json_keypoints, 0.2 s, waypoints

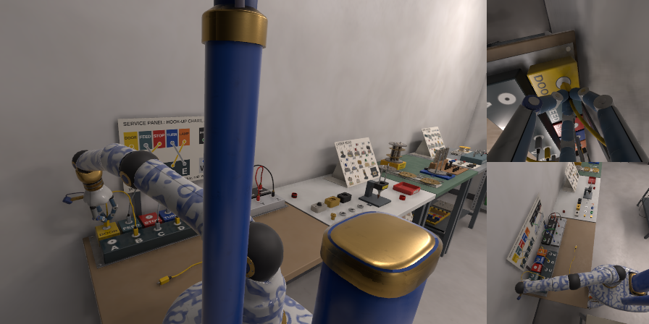R 714 185 91, 21 -17 -96, 73 -62 27, 5, tips 0 -8 147, 10 6 148, -10 6 147. Base. Camera -272 291 611, 76 -57 -30, -58 -81 6
{"arm": {"points": [689.0, 205.0, 206.5, 705.0, 192.2, 87.6, 723.2, 176.8, 94.3], "thumb": [0.0, -7.8, 146.6], "index": [10.2, 5.8, 148.0], "middle": [-10.2, 5.6, 147.5]}, "base": [0.0, 0.0, 0.000]}

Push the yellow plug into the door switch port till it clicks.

{"arm": {"points": [689.0, 205.2, 204.1, 704.1, 193.2, 84.9, 723.9, 176.4, 92.2], "thumb": [0.0, 7.2, 137.8], "index": [-11.3, -6.7, 133.2], "middle": [11.6, -6.3, 132.7]}}
